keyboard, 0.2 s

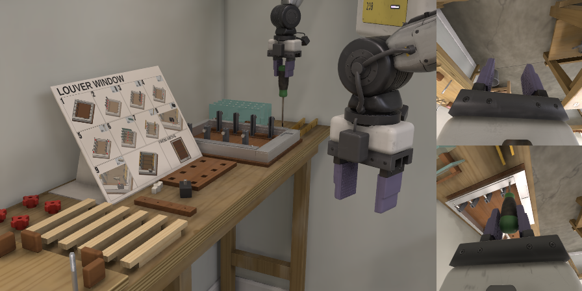R 208 224 1590, 0 100 0, 80 0 -60, 29. L 198 253 626, 0 100 -1, 66 0 -75, 52. Base. Camera 453, 0 28 96, 100 0 0

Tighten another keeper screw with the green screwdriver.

R> e4 x28
